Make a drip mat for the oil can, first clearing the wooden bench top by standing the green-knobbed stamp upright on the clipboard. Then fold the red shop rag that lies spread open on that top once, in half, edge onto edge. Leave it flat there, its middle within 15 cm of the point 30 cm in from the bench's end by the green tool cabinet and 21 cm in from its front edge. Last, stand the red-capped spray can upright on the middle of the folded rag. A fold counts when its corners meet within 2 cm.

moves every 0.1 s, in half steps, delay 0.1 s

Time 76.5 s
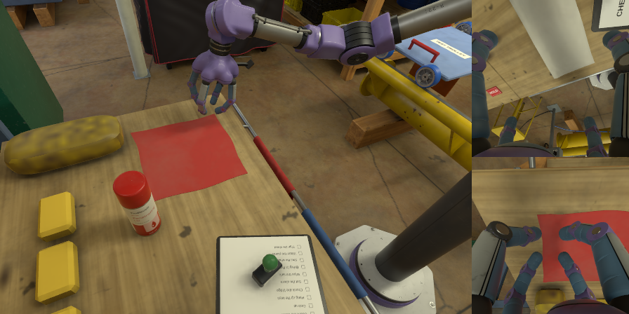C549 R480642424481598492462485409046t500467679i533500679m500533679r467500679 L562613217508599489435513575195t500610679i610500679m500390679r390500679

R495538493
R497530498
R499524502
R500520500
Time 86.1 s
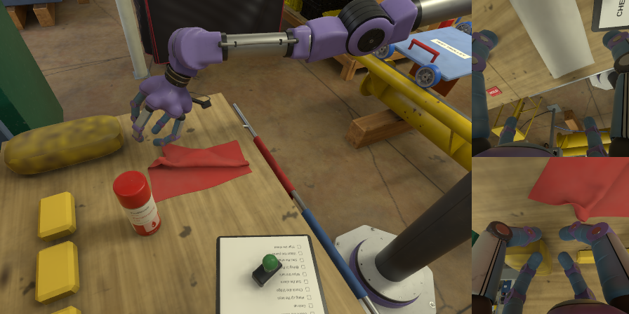C549 R440636385450585485462463415045t500467679i532500679m500532679r467500679 L562613217508599489435513575195t500610679i610500679m500390679r390500679

hold
R517502498501500498500
R539502495502498494500
R559506493503496490500
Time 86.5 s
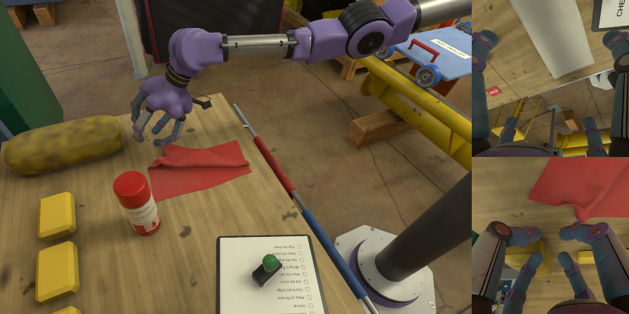C549 R441636385450585486462463415045t500467679i532500679m500532679r467500679 L562614217508599489435513575195t500610679i610500679m500390679r390500679

R570504492504494488500
R584506490504494485500
R598506489504494482500
R604506488505494481500
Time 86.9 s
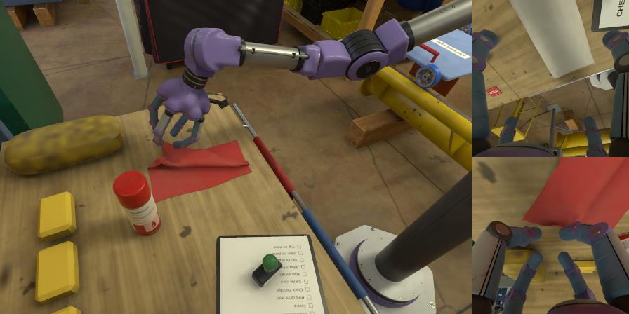C549 R459638383458590487462470413045t500467679i532500679m500532679r467500679 L562613217508599489435513575195t500610679i610500679m500390679r390500679

R606508489506492479500
R597510490505492481500
R581514491505494484500
R559520493503496487500
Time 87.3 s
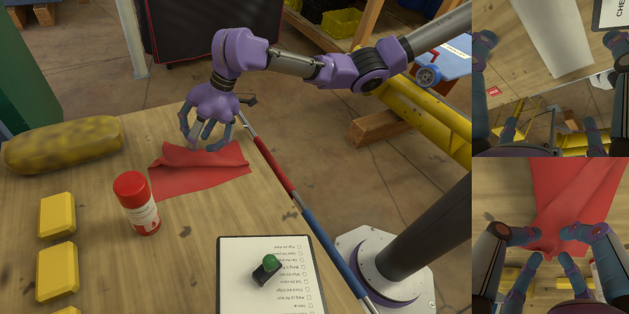C549 R480639381469594489463477410045t500467679i532500679m500532679r467500679 L562613217508599489435513575195t500610679i610500679m500390679r390500679

R539526495500498490500
R526532500501498493500
R517536501
R514538501
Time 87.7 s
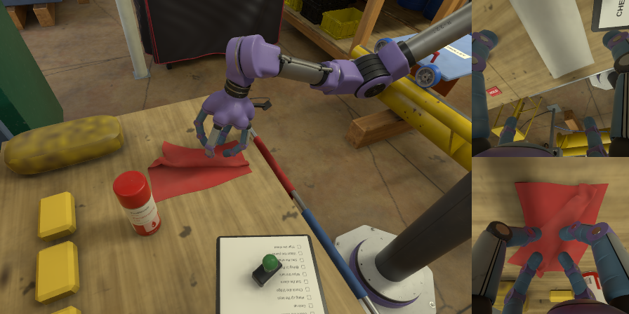C549 R488644380474596490463480409045t500467679i532500679m500532679r467500679 L562613217508599489435513575195t500610679i610500679m500390679r390500679

R513536503
R516526502
R523514506
R531504506
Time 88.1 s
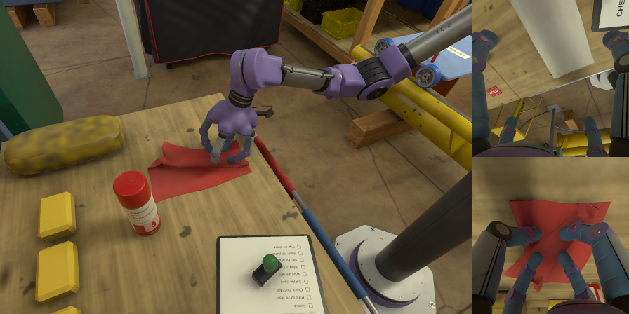C549 R491651380474596490464481409045t500468679i532500679m500532679r467500679 L562614217508599489435513575195t500610679i610500679m500390679r390500679

R532504508
R531502506
R531502506i502499501
R531502506t500498501i503499501
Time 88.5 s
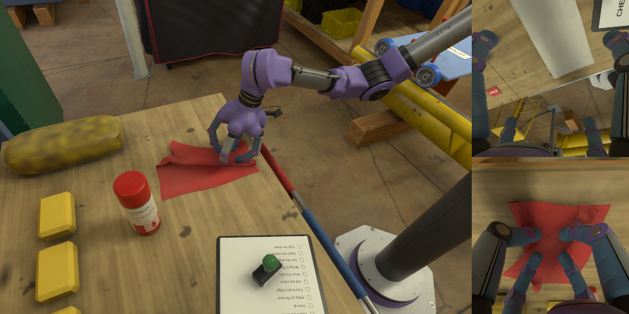C549 R498651382474596490464480409045t500468679i531501678m500532679r467500679 L562614217508599489435513575195t500610679i610500679m500390679r390500679

R528502507
R521502506
R510504503t500498500i503499501
R503504500
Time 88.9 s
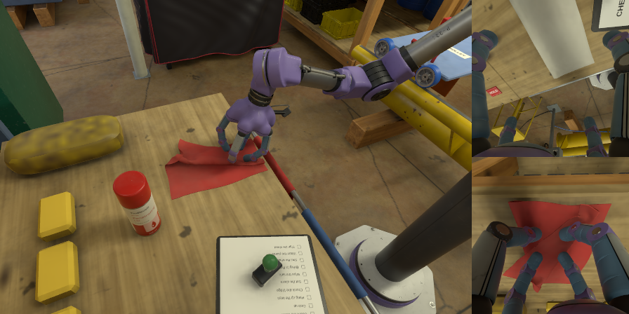C549 R503651383474596490464480409045t500468679i532500679m500532679r467500679 L562613217508599489435513575195t500610679i610500679m500390679r390500679

hold
hold
R499482502i503499501
R492460501
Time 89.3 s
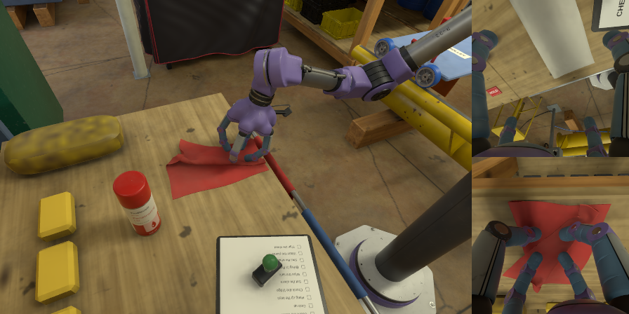C549 R503650383475596490464481409046t500467679i533500679m500532679r467500679 L562613217508599489435513575195t500610679i610500679m500390679r390500679

R465444505499496502500
R436448510499492502500t500501500i499500500
R409466515499490502500
R395486516500488503500
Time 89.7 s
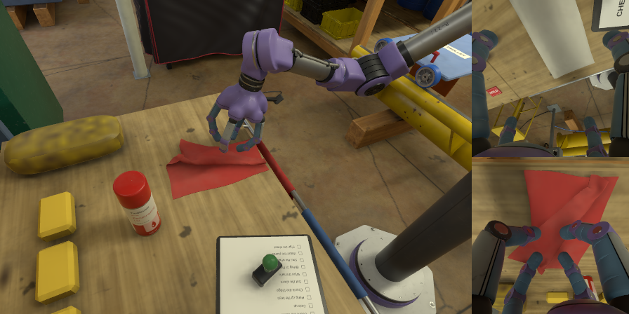C549 R491640385475596488468480407046t500467679i534499679m500532679r467500679 L562613217508599489435513575195t500610679i610500679m500390679r390500679

R394496518500488503500
R397496518499488504500
R409496515499490504500
R422498512501490506500
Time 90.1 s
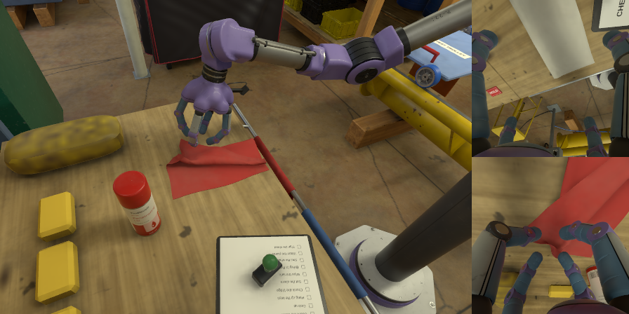C549 R470640388476596485476479405046t500467679i533499679m500532679r467500679 L562613217508599489435513575195t500610679i610500679m500390679r390500679

R433498511501492506500
R447498509501494506500
R461498507
R479500504
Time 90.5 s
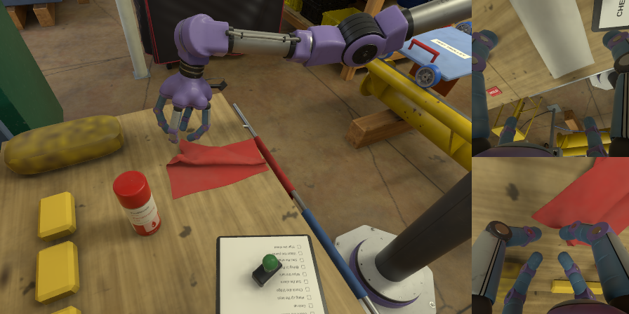C549 R459639390475595483482478404046t500467679i533499679m500532679r467500679 L562613217508599489435513575195t500610679i610500679m500390679r390500679

R492500501500500503500
hold
hold
R501522498
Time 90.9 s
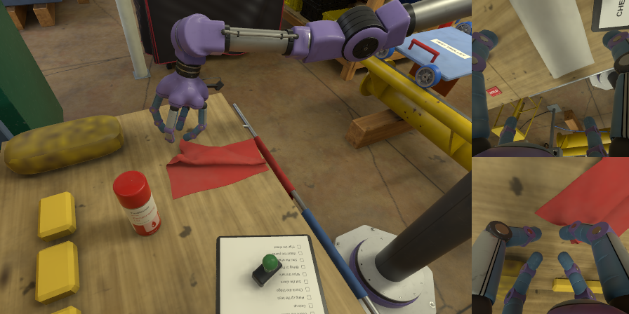C549 R458639390474595483482478404046t500467679i533499679m500532679r467500679 L562613217508599489435513575195t500610679i610500679m500390679r390500679

R504542495
R504550495
R502542497
R501534498
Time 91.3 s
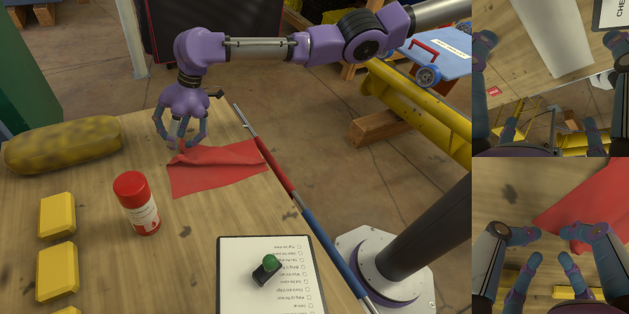C549 R458647390474595483482478404046t500467679i533499679m500532679r467500679 L562613217508599489435513575195t500610679i610500679m500390679r390500679

R501528498
R500516500
hold
hold
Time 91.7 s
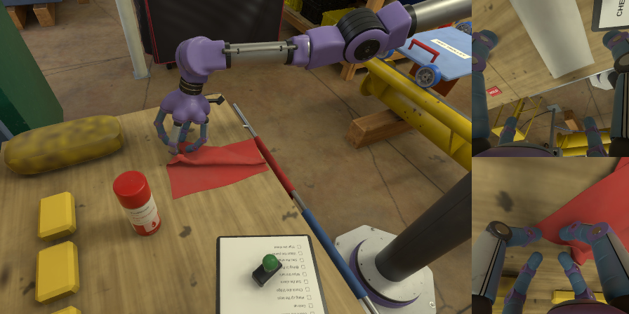C549 R458651390474595483482478404045t500468678i533500679m500532679r467500679 L562613217508599489435513575195t500610679i610500679m500390679r390500679

R507508498t500503501i495500500m500495500r505500500
R514508496
R517510495t500504501i495500500m500494500r505500500
R517510495t500504501i495500500m500494500r505500500
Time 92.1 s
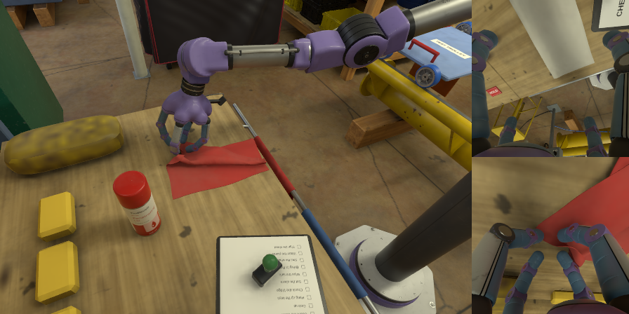C549 R460652389473595484482478404035t500474678i527500678m500528679r472500679 L562613217508599489435513575195t500610679i610500679m500390679r390500679

R517510495t500503501m500494500r505500500
R517510495t500503501i496500501m500494500r506500500
Rt500503501i496500501m500494500r506500500
Rt500503501i497500501m500494500r506500500
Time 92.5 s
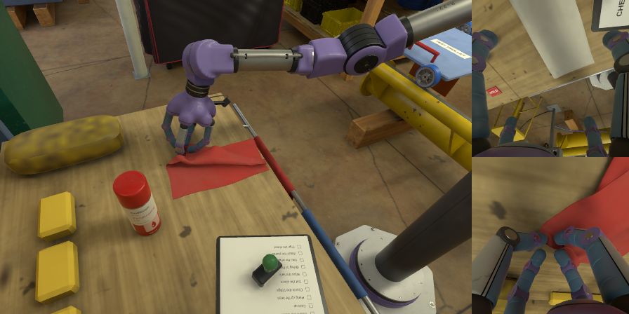C549 R463652389473595484482478404021t500481678i520500678m500521680r478500679 L562613217508599489435513575195t500610679i610500679m500390679r390500679

Rt500503501i496500500m500494499r506500499
Rt500503501i496500500m500493499r506500499
Rt500503501i496499501m500494500r506500500
Rt500503501i496499501m500495500r505500500
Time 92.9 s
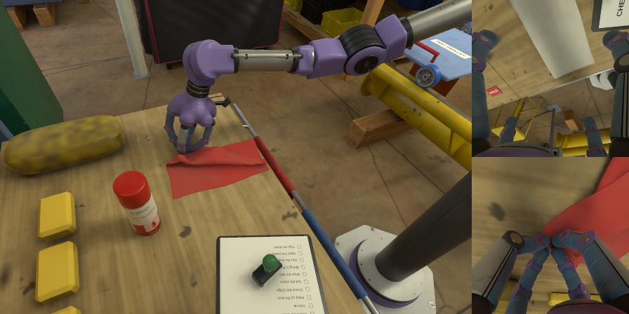C549 R463652389474595483482478404009t500486678i516501678m500515679r484500679 L562613217508599489435513575195t500610679i610500679m500390679r390500679

Rt500503501i496499501m500494500r505500500
Rt500504500i495500500m500493499r506500499
Rt500505500i494499499m500491500r506500499
Rt500501499i498499498m500490499r508500499
